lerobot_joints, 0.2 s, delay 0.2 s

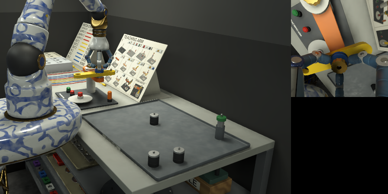R joints -50 28 -12 98 8 54 86, 416 315 159, -1 2 -100, 62 -79 -2, 40, tips 0 -28 132, 25 14 133, -24 14 133. Torso joints 590. Base. Camera -82 -987 499, 47 82 -32, 87 -49 3
{"j1.pos": -49.6, "j2.pos": 28.4, "j3.pos": -11.6, "j4.pos": 97.9, "j5.pos": 8.4, "j6.pos": 54.1, "j7.pos": 86.3, "grip.pos": 28, "thumb_x.pos": 0.0, "thumb_y.pos": -28.0, "thumb_z.pos": 132.4, "index_x.pos": 24.5, "index_y.pos": 14.1, "index_z.pos": 132.6, "middle_x.pos": -24.2, "middle_y.pos": 14.2, "middle_z.pos": 132.7, "t1.pos": 589.5, "forward.pos": 0.0, "left.pos": 0.0, "turn_left.pos": 0.0}

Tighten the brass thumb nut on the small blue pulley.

{"j1.pos": -40.2, "j2.pos": 28.0, "j3.pos": 0.5, "j4.pos": 97.8, "j5.pos": 1.8, "j6.pos": 53.9, "j7.pos": 38.1, "grip.pos": 28, "thumb_x.pos": 0.0, "thumb_y.pos": -27.7, "thumb_z.pos": 131.9, "index_x.pos": 24.6, "index_y.pos": 14.2, "index_z.pos": 132.7, "middle_x.pos": -24.3, "middle_y.pos": 14.4, "middle_z.pos": 132.6, "t1.pos": 589.5, "forward.pos": 0.2, "left.pos": 0.2, "turn_left.pos": 0.0}
